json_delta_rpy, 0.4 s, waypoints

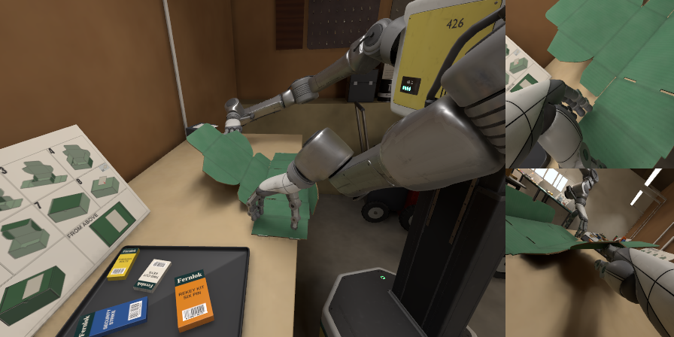R 554 -456 887, 8 40 -91, 19 89 41, 37, tips 31 105 101, 28 154 105, 5 162 115, -19 156 105. L 506 33 881, 1 -2 -100, -76 65 -2, 84, tips 10 -1 134, 25 -101 136, 6 -101 135, -11 -101 132. Camera 636 527 1263, -14 -89 -43, -98 17 -4

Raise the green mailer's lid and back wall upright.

{"right": {"position": {"x": -0.1, "y": 0.0, "z": 0.3}, "rotation": {"roll": 0.1, "pitch": 0.0, "yaw": -0.2}, "thumb": {"thumb_x": 0.2, "thumb_y": 0.0, "thumb_z": 0.1}, "index": {"index_x": 0.1, "index_y": -0.1, "index_z": 0.9}, "middle": {"middle_x": 0.0, "middle_y": 3.9, "middle_z": -4.1}}, "left": {"position": {"x": -0.1, "y": 0.2, "z": -12.0}, "rotation": {"roll": 0.0, "pitch": -0.1, "yaw": -0.3}, "thumb": {"thumb_x": 0.0, "thumb_y": -0.4, "thumb_z": 0.0}, "index": {"index_x": 0.1, "index_y": 1.6, "index_z": 0.3}, "middle": {"middle_x": 0.0, "middle_y": 0.3, "middle_z": 0.1}, "ring": {"ring_x": 0.0, "ring_y": -0.2, "ring_z": 0.0}}}
